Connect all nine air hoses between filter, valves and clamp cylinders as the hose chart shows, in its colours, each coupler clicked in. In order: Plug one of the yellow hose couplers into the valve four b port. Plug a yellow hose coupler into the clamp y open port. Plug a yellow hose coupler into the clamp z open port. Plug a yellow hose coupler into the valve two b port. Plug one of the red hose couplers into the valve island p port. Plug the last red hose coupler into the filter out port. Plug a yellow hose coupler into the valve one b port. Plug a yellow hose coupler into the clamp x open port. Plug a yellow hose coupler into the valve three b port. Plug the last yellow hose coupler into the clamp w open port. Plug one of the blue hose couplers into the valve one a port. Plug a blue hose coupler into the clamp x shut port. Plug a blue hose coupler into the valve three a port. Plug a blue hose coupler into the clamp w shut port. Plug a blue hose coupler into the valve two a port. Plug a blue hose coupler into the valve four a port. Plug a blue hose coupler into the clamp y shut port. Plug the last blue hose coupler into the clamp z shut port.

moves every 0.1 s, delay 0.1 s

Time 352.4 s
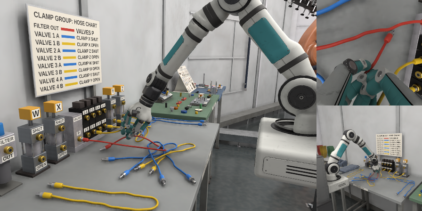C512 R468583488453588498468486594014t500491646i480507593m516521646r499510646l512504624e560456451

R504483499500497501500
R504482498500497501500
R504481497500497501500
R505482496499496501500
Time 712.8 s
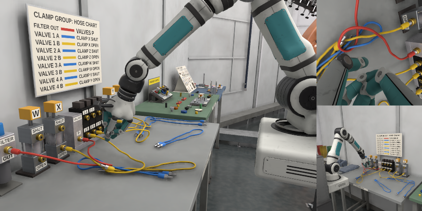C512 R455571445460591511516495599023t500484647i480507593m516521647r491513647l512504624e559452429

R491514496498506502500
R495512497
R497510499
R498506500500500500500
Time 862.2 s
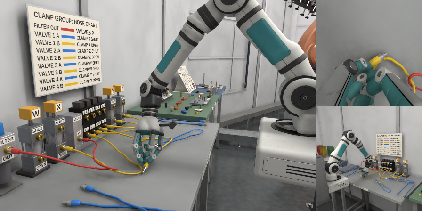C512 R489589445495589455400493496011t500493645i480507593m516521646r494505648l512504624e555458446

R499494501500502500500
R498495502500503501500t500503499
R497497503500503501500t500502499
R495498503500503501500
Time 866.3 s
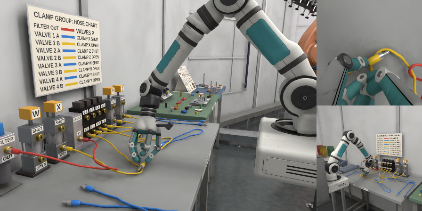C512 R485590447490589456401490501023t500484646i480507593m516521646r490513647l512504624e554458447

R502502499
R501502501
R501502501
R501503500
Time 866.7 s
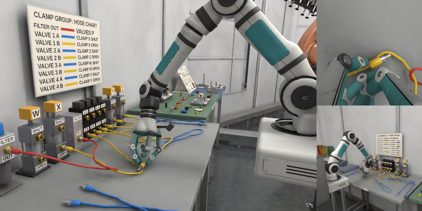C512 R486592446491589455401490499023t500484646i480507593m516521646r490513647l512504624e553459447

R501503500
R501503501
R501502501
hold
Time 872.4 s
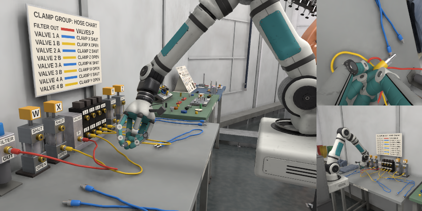C512 R475571431472583451405484527008t500496644i480507593m516518646r501507650l514503623e564450438

R490486488499510502500t500499501l495505505
R491488489499510502500l494505505
R491490490499510501500l493505505
R489492491499510501500
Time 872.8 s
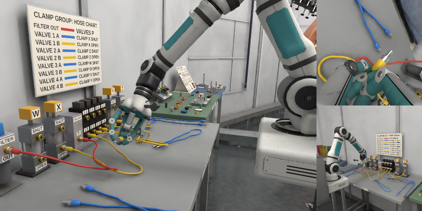C512 R470565425462581456412482543010t500494645i480507593m515521646r500508650l513505625e569447433

R488494492500510501500l494503504
R488495493500510501500l494501503
R488495492500510500500l495500502
R488495492500510500500l496499502
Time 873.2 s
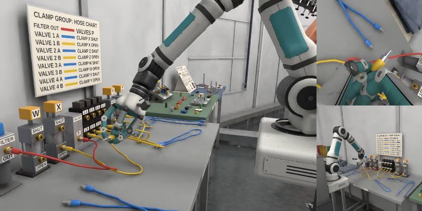C512 R464563422455581462420482557011t500494646i480507593m515521646r500508650l511505625e569447431

R488495492500510501500t500502496l498499502
R488494493500510501500t500500498l499499503
R488494493500510500500t500503496l501499503
R489496494500509500500t500502499l502500502
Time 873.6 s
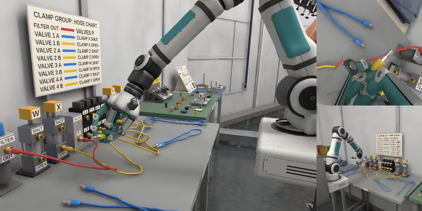C512 R458561418450581470429482568010t500494644i480507593m515521646r502507649l512503624e569447428

R491496495500508500500t500502500l502501502
R494496496500505500500t500503500l501502501
R497497498500503501500t500500501l500502499
Rt500499501l499502497
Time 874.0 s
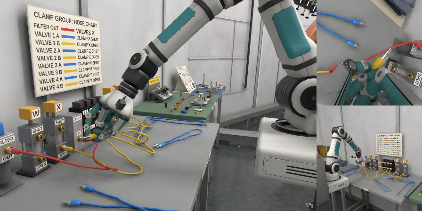C512 R453560416447581475436482575009t500495644i480507593m515521646r503507649l514504626e568447427

R501498500l497502498
Rl495502499
Rl497501499
Rl500500501
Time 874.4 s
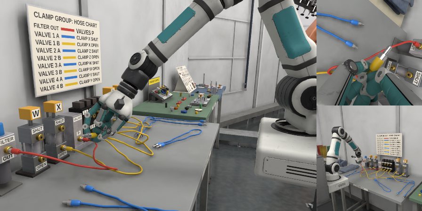C512 R453559416446581475437482576010t500494645i480507593m515521646r503506649l511505623e568447427

hold
Rl501499501
Rl501500501
hold
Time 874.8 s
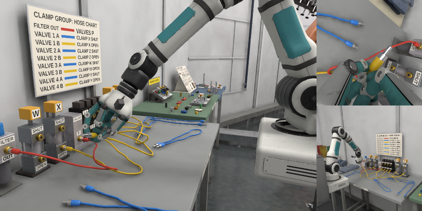C512 R453559416446581475437482576010t500494645i480507593m515521646r503505648l512504624e568447427

Rt500504496
Rt500505495
Rt500506495
Rt500503498
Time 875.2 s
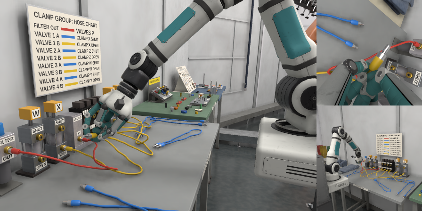C512 R453559416446581475437482576009t500494643i480507593m515521646r504506648l513504624e568447427

R501499501t500507495l499499501
R499500501t500507494l498499502
R497500502t500505496
R494501504500500499500t500503498l497499503
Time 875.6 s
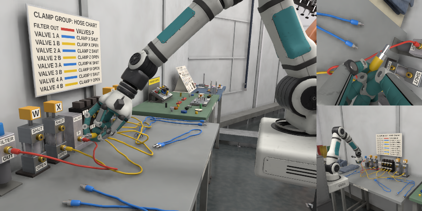C512 R453560416446581475437482575009t500496642i480507593m515521646r504506648l513504623e567447427

R490502506l496499505
R486503507500499499500
R483503507501499499500t500503499l496499506
R483504507501499499500
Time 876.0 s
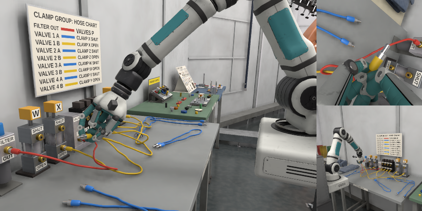C512 R447561419448582475436483575009t500495643i480507593m515521646r504506648l513504624e561450428

R483503507501499499500t500503498
R483503508501499499500
R483504508501499499500t500504496l496499503
R484506508500499499500t500503496
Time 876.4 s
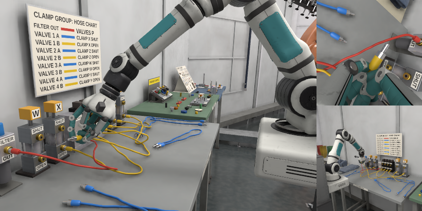C512 R440563421450583475435483574010t500494644i480507593m515521646r504506648l512504625e555454429

R486508509501499499500l497500502
R488509510501499498500t500504496l497500502
R489510510501499498500t500507494
R490511511501499498500
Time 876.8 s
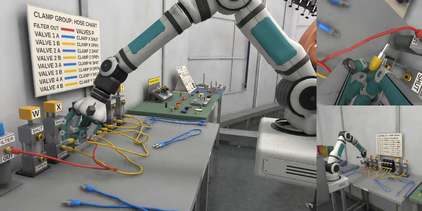C512 R432568426453585475433484572009t500494642i480507593m515521646r504505648l512504624e547461431

R491512510501498498500
R492512509502498498500
R494512508
R495510507501500499500
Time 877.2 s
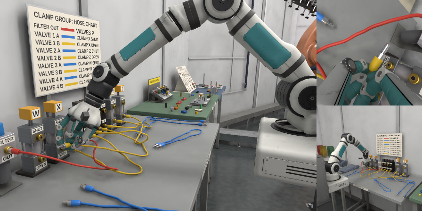C512 R428573429457587476430485570009t500495641i480507593m515521646r504505648l512504623e542465433

R497509506
R499509504500499500500
R499508503500499500500
R499506503
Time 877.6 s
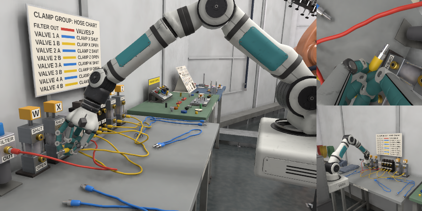C512 R426578432458588476430485570009t500495641i480507593m515521646r504506648l512504623e539469434

R500506502501499499500
R501504502
R501501501
hold
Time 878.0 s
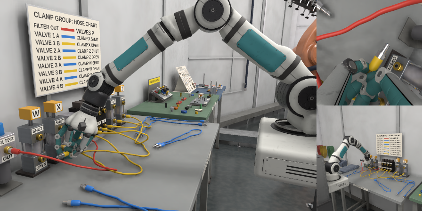C512 R426581433459588477429485569009t500495641i480507593m515521646r504506648l512504623e537471434

R501499500
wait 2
R501499500499502500500
R501499500499504500500
R501499500500507499500
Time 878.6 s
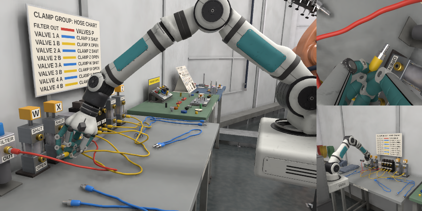C512 R426581433459588477430486570009t500495641i480507593m515521646r504506648l512504623e537471434

R501499499500509499500
R502499499500510499500
R502499499500510499500
R501499499500510499500
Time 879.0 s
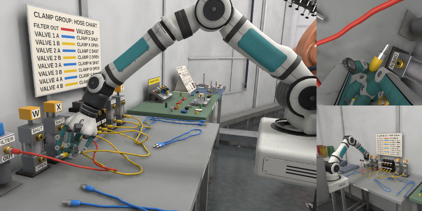C512 R426582432458589483440487579009t500495641i480507593m515521646r504506648l512504623e537470432

R501499499501510499500
R501499499501510499500
R501500499500509499500
R501500499500509499500
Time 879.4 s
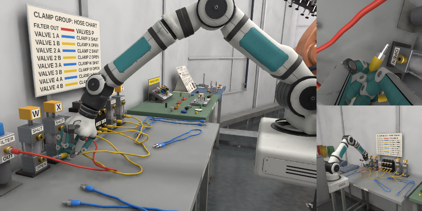C512 R425582432457590490453487587009t500495641i480507593m515521646r504506648l512504623e538470430

R501499499500510499500
R501499499500510499500
R501500499500510499500
R501500499500510499500
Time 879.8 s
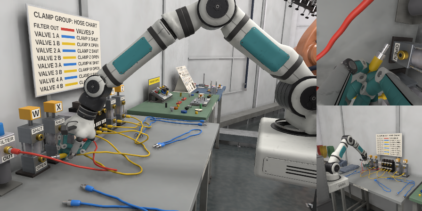C512 R425582432458591496466488593009t500495641i480507593m515521646r504506648l512504623e537470428

R501499499500510499500
R501499499500510499500
R501499499500510500500
R501499499500510500500
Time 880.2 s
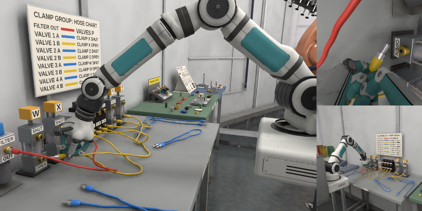C512 R425583431459591502481489598009t500495641i480507593m515521646r504506648l512504623e537470426

R501499499500509499500
R501499499499509499500
R501500499499510499500
R501500498499510499500
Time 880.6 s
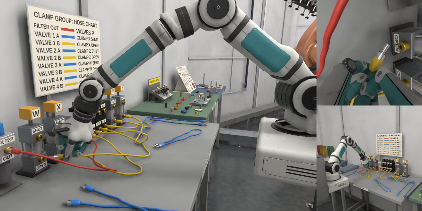C512 R425583431461592507495490599009t500495641i480507593m515521646r504506648l512505623e536471425

R500500498500510499500
R501500499500510499500
R501500499499510499500
R500499499499510499500
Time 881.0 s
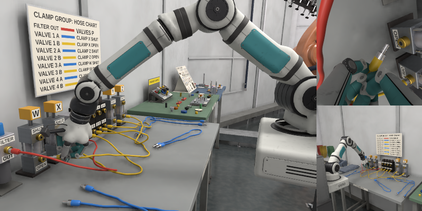C512 R425583430464592512508490599009t500496641i480507593m515521646r504506648l512504623e535472424

R500499499499510500500t500506497l500500501
R501500498500510500500t500510493l501499502
R501500498500509499500l501499503
R501500499499509499500l501498503
